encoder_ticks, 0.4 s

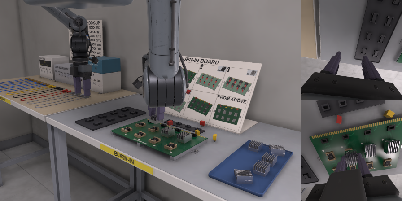R joints 0 3 -47 99 15 -98 32, 323 6 78, 0 -1 -100, 0 -100 1, 33. L joints 76 80 -122 126 -51 -27 -53, 240 372 123, 0 0 -100, 0 -100 0, 60. Torso joints 629. Base. Camera -408 -631 403, 71 65 -26, 68 -74 1
2051,2082,1516,3177,2218,931,2415,33,2911,2958,655,3480,1470,1740,1443,60,629,0,0,2048

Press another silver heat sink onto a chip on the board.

2050,2072,1505,3142,2219,968,2422,0,2911,2959,655,3480,1471,1741,1442,60,629,0,0,2048
